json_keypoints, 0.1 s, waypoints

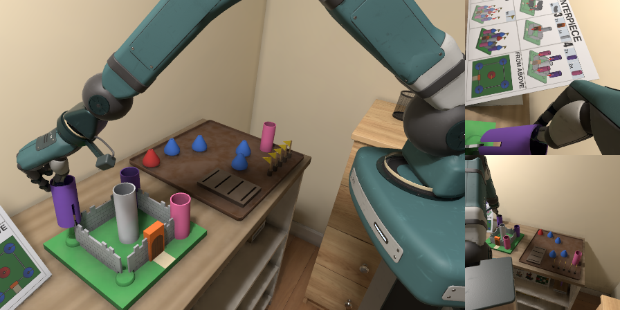R 722 -35 167, 15 -29 -95, 94 33 5, 0, tips 16 40 125, 16 52 126, 7 44 67. Base. Camera 402 454 557, -4 -86 -51, -100 -1 9
{"arm": {"points": [704.2, -0.8, 280.9, 712.6, -38.7, 166.9, 731.5, -32.2, 167.9], "thumb": [15.9, 40.2, 124.8], "index": [16.4, 52.4, 125.9], "middle": [6.7, 43.8, 66.7]}, "base": [0.0, 0.0, 0.000]}

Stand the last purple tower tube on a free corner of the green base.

{"arm": {"points": [704.0, -1.3, 265.2, 712.7, -39.1, 151.2, 731.8, -32.6, 152.3], "thumb": [17.5, 47.3, 122.6], "index": [17.6, 45.5, 123.6], "middle": [6.6, 43.8, 66.6]}}
